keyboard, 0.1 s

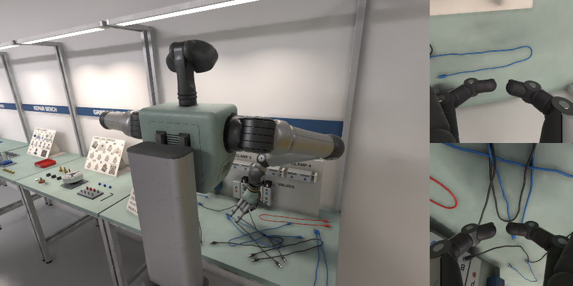R 139 701 1019, -13 97 19, -82 0 -57, 11, tips 0 -16 129, 23 103 129, 0 13 130, -23 103 129. L -343 591 1381, 5 100 4, -67 0 75, 11, tips 0 15 129, 23 -101 130, 0 -14 131, -23 -101 130. Base. Camera 793, -2 31 95, 100 5 0

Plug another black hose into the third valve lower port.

R> a1 f1 s6 q4 x1
